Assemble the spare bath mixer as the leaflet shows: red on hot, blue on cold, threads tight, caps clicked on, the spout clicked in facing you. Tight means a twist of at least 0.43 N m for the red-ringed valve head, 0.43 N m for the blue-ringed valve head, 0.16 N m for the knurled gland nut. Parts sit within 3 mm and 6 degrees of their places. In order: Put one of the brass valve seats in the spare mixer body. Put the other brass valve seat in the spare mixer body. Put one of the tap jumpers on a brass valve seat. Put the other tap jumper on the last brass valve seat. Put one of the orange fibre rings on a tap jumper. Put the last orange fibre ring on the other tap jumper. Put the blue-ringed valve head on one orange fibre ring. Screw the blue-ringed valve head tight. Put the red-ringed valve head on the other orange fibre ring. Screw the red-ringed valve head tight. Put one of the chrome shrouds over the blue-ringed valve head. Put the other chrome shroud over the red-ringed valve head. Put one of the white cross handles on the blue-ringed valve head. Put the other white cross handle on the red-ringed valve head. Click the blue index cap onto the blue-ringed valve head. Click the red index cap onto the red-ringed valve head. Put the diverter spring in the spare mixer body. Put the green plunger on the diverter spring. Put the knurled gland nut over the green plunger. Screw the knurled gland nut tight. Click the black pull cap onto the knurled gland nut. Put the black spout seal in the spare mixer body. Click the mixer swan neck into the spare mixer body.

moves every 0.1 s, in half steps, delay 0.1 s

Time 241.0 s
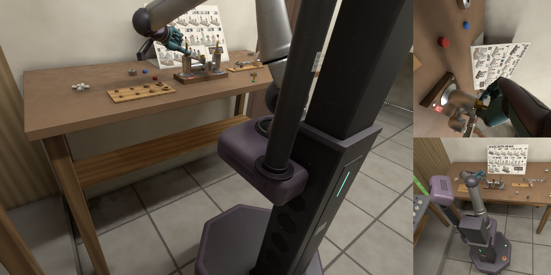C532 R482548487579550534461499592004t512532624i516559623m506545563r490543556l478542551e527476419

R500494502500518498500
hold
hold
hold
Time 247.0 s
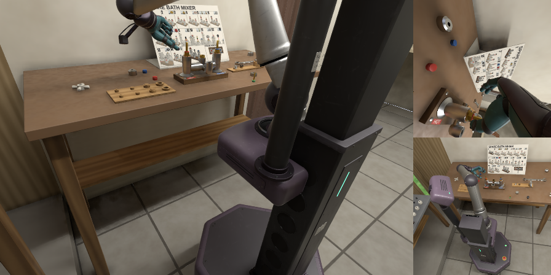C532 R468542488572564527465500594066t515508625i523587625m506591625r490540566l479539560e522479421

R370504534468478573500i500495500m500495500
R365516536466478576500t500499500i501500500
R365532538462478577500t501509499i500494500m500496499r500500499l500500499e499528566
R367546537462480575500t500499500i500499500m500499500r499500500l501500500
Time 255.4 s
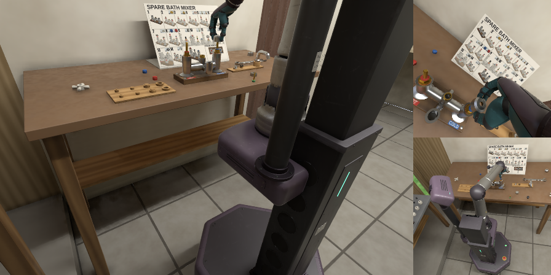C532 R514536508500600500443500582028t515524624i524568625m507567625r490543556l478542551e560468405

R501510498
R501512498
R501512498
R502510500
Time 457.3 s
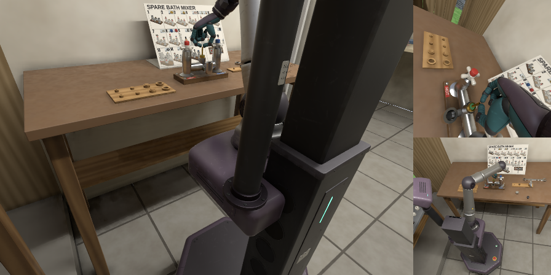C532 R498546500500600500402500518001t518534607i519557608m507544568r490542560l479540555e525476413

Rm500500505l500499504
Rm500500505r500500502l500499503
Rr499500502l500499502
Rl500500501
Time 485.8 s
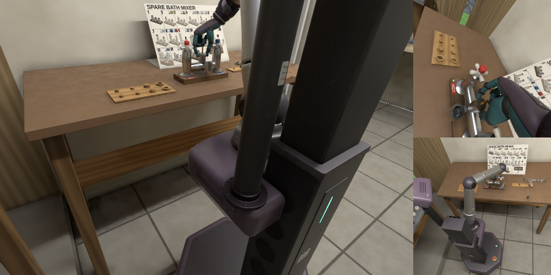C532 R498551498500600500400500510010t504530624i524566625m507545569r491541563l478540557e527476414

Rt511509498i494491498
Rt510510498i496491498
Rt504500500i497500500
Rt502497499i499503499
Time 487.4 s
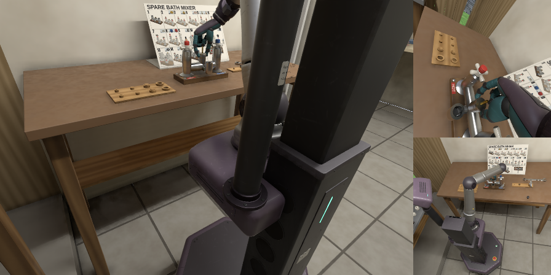C532 R499551498500600500400500510004t500534624i529563625m507545569r491541563l478540557e527476414

Rt511505498i493494497
Rt512505498i492494497
Rt512507498i492493497
Rt511508498i493492498
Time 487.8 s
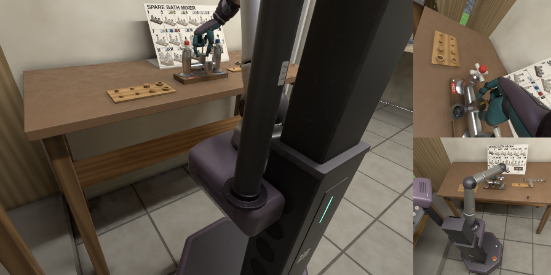C532 R499551498500600500400500510010t505530624i524566625m507545569r491541563l478540557e527476414

Rt510509498i495491498
Rt505500500i496500500
Rt503498499i498502499
Rt501496499i499504499
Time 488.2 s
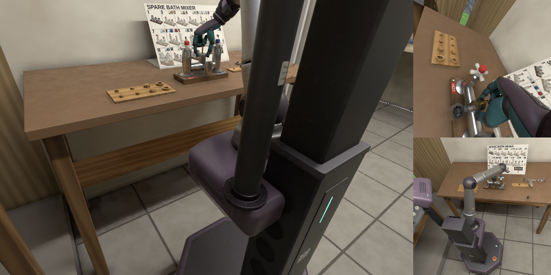C532 R499551498500600500400500510015t514526625i515570625m507545569r491541563l478540557e527476414

Rt498497500i502503500
Rt492499500i508500500
Rt485503500i514496500
Rt484508500i515492500
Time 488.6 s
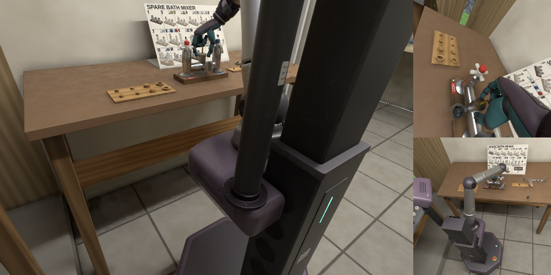C532 R499551498500600500400500510020t512523624i518573625m507545569r491541563l478540557e527476414

Rt489509500i510492500
Rt498510500i502491500
Rt506511499i496490498
Rt509510499i494490498
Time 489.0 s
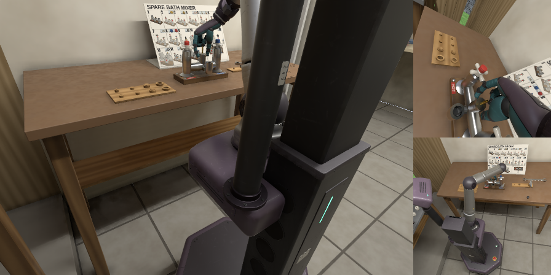C532 R499551498500600500400500510007t497532624i532563625m507545569r491541563l478540557e527476414

Rt509505500i495492498
Rt509504500i495493498
Rt510504499i494494497
Rt511505498i493494497
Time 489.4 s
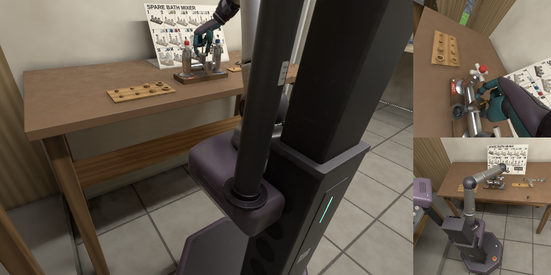C532 R499551498500600500400500510004t500534624i530562625m507545569r491541563l478540557e527476414

Rt511505498i492494497
Rt511506498i492493497
Rt512507498i493492498
Ri494491498
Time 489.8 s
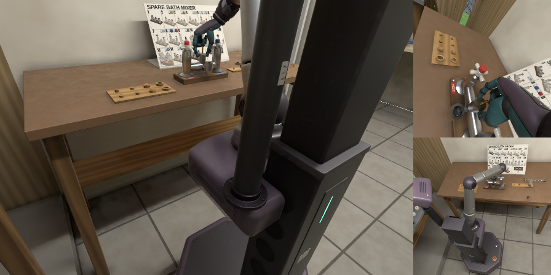C532 R499551498500600500400500510012t508529624i521567625m507545569r491541563l478540557e527476414

Rt509510498
Rt503499500i497501500
Rt502496499i499504499
Rt500495499i500504499
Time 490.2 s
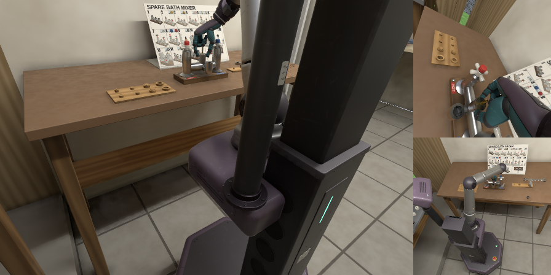C532 R499551498500600500400500510014t514527625i515569626m507545569r491541563l478540557e527476414

Rt495497500i506502500
Rt488501500i512498500
Rt484507500i516493500
Rt486509500i513492500
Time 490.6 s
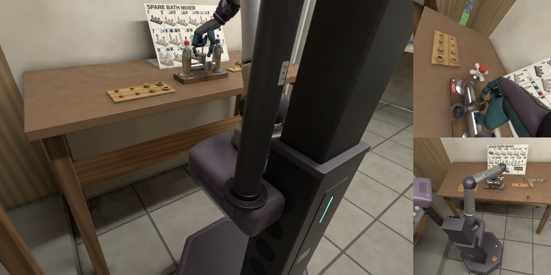C532 R499551498500600500400500510020t509523624i521572625m507545569r491541563l478540557e527476414

Rt494509500i505492500
Rt503510500i498491499
Rt508511499i493489498
Rt509507500i494492498
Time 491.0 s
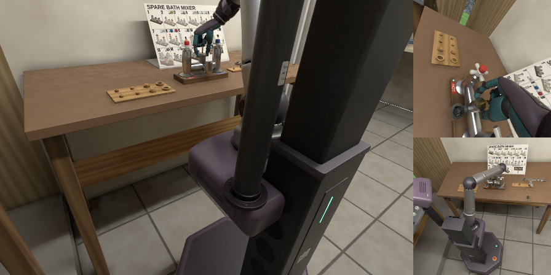C532 R499551498500600500400500510004t498534624i532562625m507545569r491541563l478540557e527476414

Rt509505500
Rt509505499i494493497
Rt510505498i494493497
Rt511505498i493493497
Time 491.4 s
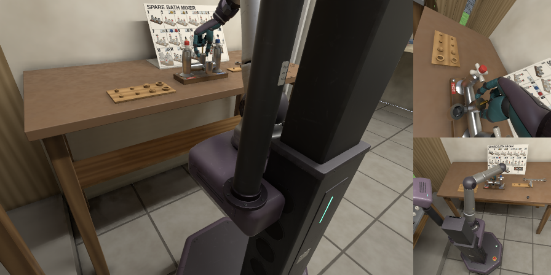C532 R499551498500600500400500510006t501533625i529563626m507545569r491541563l478540557e527476414

Rt511506498i492493497
Rt511507498i492492497
Rt511509497i494491497
Rt509510497i495490497
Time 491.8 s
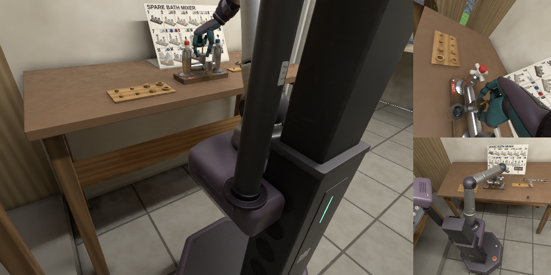C532 R499551498500600500400500510012t508528624i520568625m507545569r491541563l478540557e527476414

Rt504500500i496500500
Rt502497500i498503500
Rt501496500i500504500
Rt497497500i503503500
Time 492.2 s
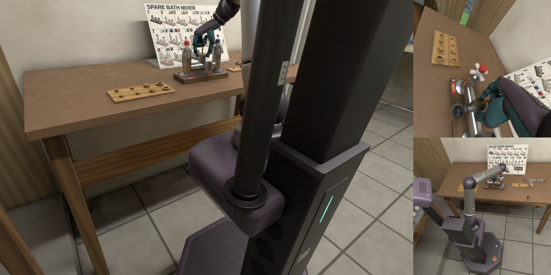C532 R499551498500600500400500510016t514526624i514570625m507545569r491541563l478540557e527476414

Rt491500500i510500500
Rt485504500i515495500
Rt484508500i515492500
Rt491509499i509492499
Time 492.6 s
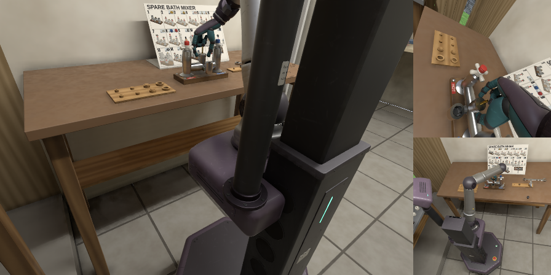C532 R499551498500600500400500510018t506525624i524571625m507545569r491541563l478540557e527476414

Rt500510499i501491499
Rt507511499i495490498
Rt508509499i493490498
Rt509505500i494492498
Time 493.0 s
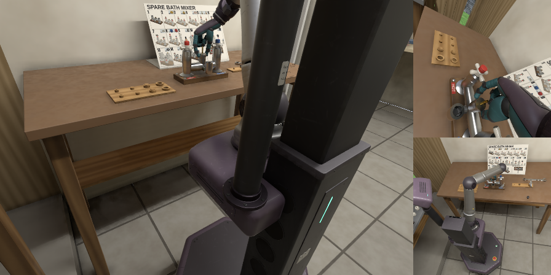C532 R499551498500600500400500510003t498535624i532562625m507545569r491541563l478540557e527476414

Ri494493498
Rt510504499i494493497
Rt511505499i493493497
Rt512506498i493493497
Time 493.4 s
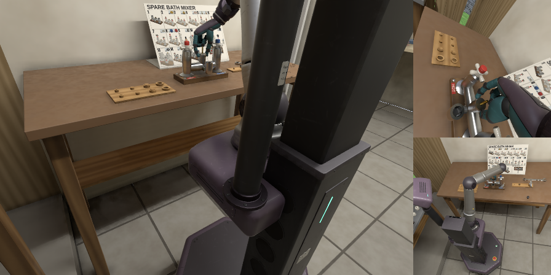C532 R499551498500600500400500510007t501532624i528564626m507545569r491541563l478540557e527476414

Rt512507498i492493497
Rt511508497i493492497
R501498498t510509497i494491497
hold
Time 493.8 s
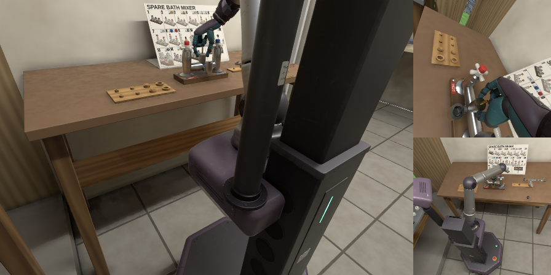C532 R499551498500600500400500510013t511528624i518568625m507545569r491541563l478540557e527476414

Rt503498500i498501500
Rt501495500i499504500
Rt499496500i501504500
Rt493498500i506502500
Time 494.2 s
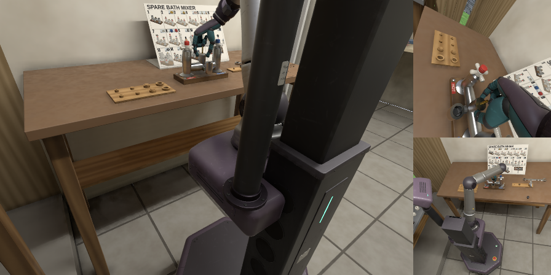C532 R499551498500600500400500510017t514526624i515570625m507545569r491541563l478540557e527476414

Rt487503500i513497500
Rt484507500i516493500
Rt488509500i511491500
Rt496509500i503491500
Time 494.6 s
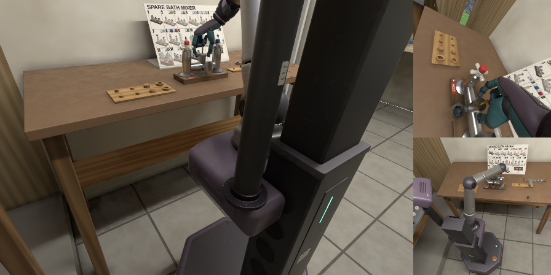C532 R499551498500600500400500510016t502526624i527569625m507545569r491541563l478540557e527476414

Rt505510499i497490498
Rt508511499i494490497
Rt509506500i495492498
Rt509505500i495493498
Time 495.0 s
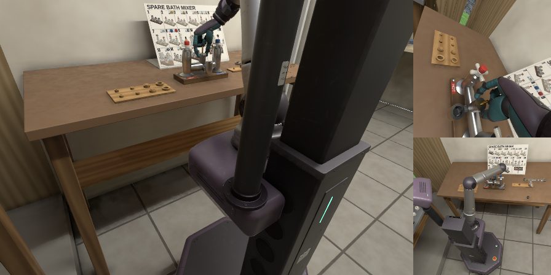C532 R499551498500600500400500510004t499534624i530562625m507545569r491541563l478540557e527476414

Rt510505500i494493498
Rt511505499i493494497
Rt512505498i492494497
Rt512506498i492493497
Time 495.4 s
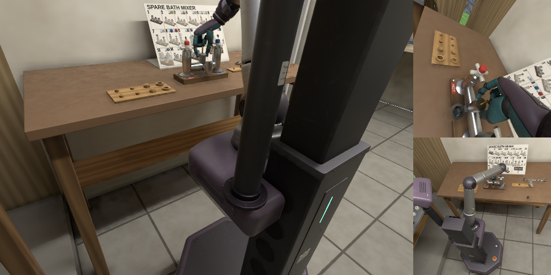C532 R499551498500600500400500510009t503531624i525566625m507545569r491541563l478540557e527476414

Rt512507497i493492497
Rt511509497i494491497
Rt509510497
Rt504499500i497500500
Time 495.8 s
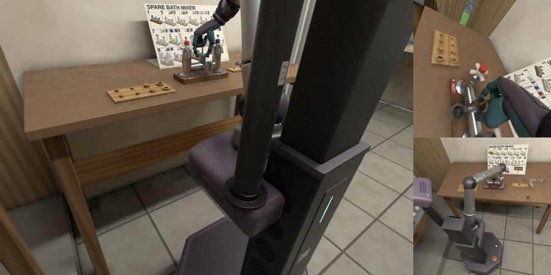C532 R499552498500600500400500510014t512528624i517569625m507545569r491541563l478540557e527476414

Rt502496500i499503500
Rt501496500i500504500
Rt496497500i504502500
Rt489501500i510499500
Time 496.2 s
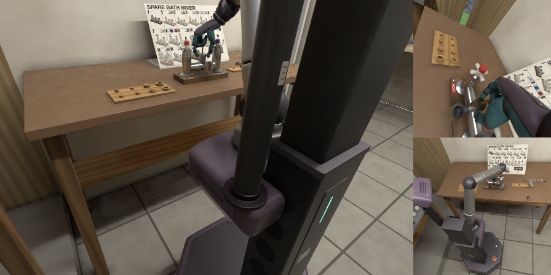C532 R499551498500600500400500510019t515524624i515572625m507545569r491541563l478540557e527476414

Rt484505500i515494500
Rt485508500i514492500
Rt493509500i507492500
Rt501510500i499491499
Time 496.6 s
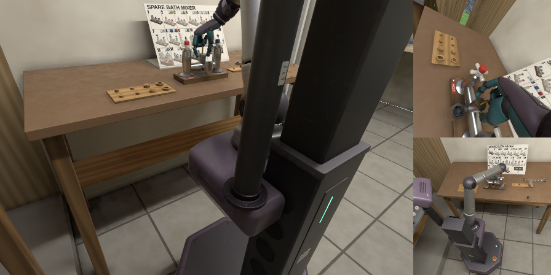C532 R499551498500600500400500510012t497528625i532566625m507545569r491541563l478540557e527476414

Rt507511499i494490498
Rt509507500
Rt509506500i495493498
Rt509505499i495493497
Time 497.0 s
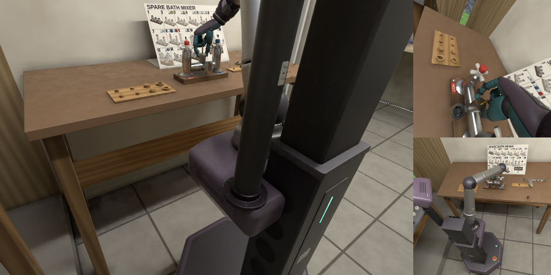C532 R499551498500600500400500510004t500534625i530562625m507545569r491541563l478540557e527476414

Rt510505498i494494497
Rt511505498i493494497
Rt512506498i492493497
Rt512507498i492493497
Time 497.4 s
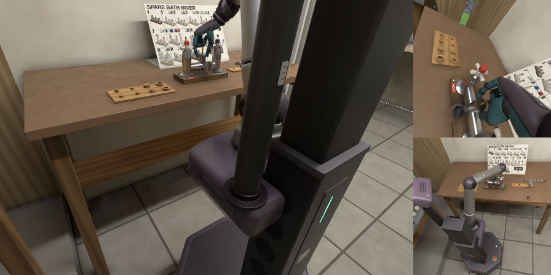C532 R499552498500600500400500510011t505529624i524566625m507545569r491541563l478540557e527476414

Rt511509498i493491498
Rt510510497i495490497
Rt505500500i496500500
Rt503498500i498502500
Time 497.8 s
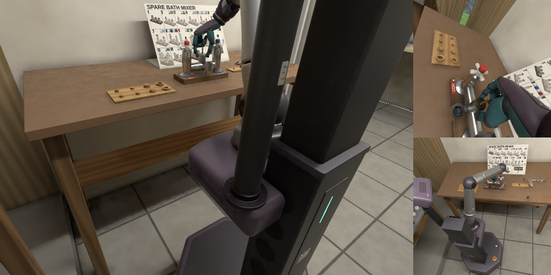C532 R499552498500600500400500510014t513527624i516569625m507545569r491541563l478540557e527476414

Rt502496500i500504500
Rt499497499i502503499
Rt492499499i508500499
Rt486504500i514496500
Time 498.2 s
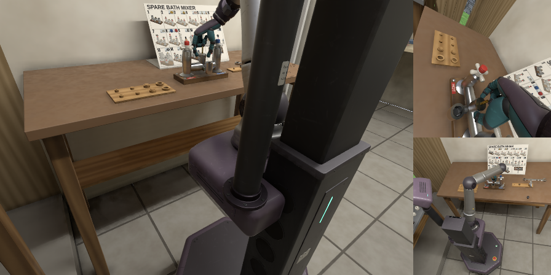C532 R499551498500600500400500510020t514524624i516572625m507545569r491541563l478540557e527476414

Rt484507500i516492500
Rt489509500i510492500
Rt498509499i502491499
Rt505511500i495490499
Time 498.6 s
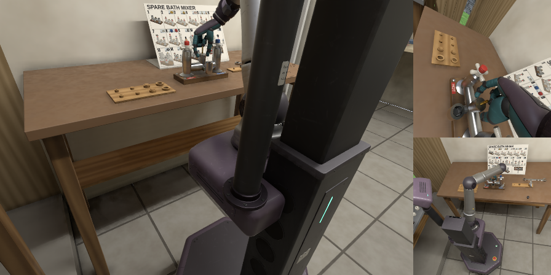C532 R499551498500600500400500510009t497531624i533564625m507545569r491541563l478540557e527476414

Rt509510499i494490498
R502498500t509506500i495493498
Ri495493498
Rt510505499i494494497
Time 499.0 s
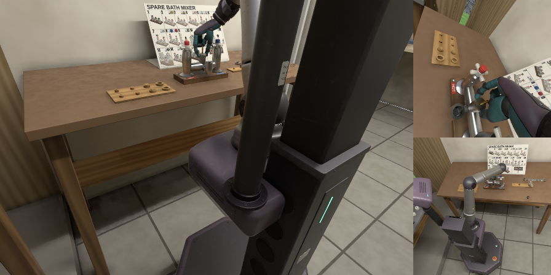C532 R499551498500600500400500510004t500534624i530562625m507545569r491541563l478540557e527476414

Rt510505499i493494498
Rt511505498i492494497
Rt512506498i492493497
Rt512508497i493492497
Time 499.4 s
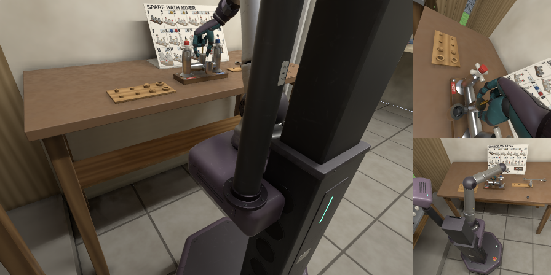C532 R499551498500600500400500510010t505530624i524566625m507545569r491541563l478540557e527476414

Rt511509497i494491497
Ri496490498
Rt503499500i497501500
Rt501496500i499504500
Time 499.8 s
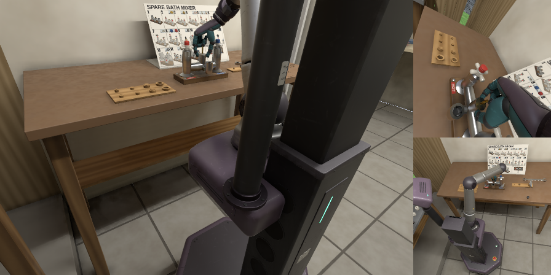C532 R499552498500600500400500510014t514527624i515569625m507545569r491541563l478540557e527476414

Ri501504500
Rt495498500i506502500
Rt488502500i512498500
Rt483506500i515493500
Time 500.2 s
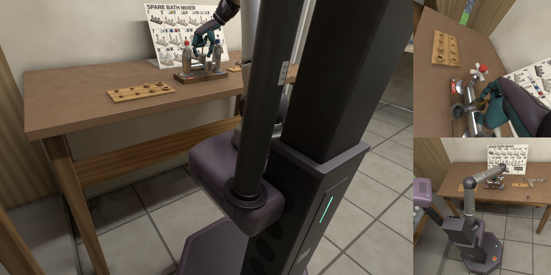C532 R499552498500600500400500510020t512523624i518572625m507545569r491541563l478540557e527476414

Rt486508500i513492500
Rt495509499i505492499
Rt504510499i498491498
Rt509511499i494489498
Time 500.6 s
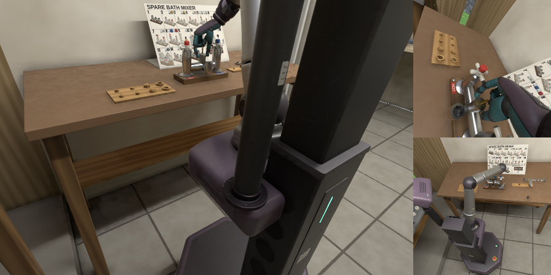C532 R499552498500600500400500510006t497532624i532563625m507545569r491541563l478540557e527476414

Rt509506500
Ri495493498
Rt509505500i494493498
R501498498t510504499i493494497
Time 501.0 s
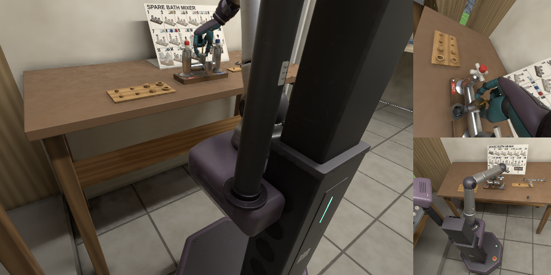C532 R499551498500600500400500510004t500534624i530562625m507545569r491541563l478540557e527476414

Rt511505498i492494497
Rt512506498i492493497
Rt512507498i493492497
Rt511508497i494491497
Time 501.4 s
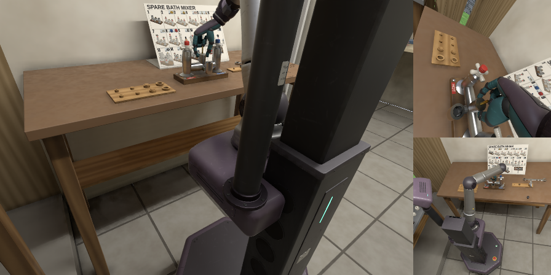C532 R499552498500600500400500510011t507529624i522567625m507545569r491541563l478540557e527476414

Rt510510497i495491497
Rt505500500i496500500
Rt503497500i498503500
Rt501496500i499504500
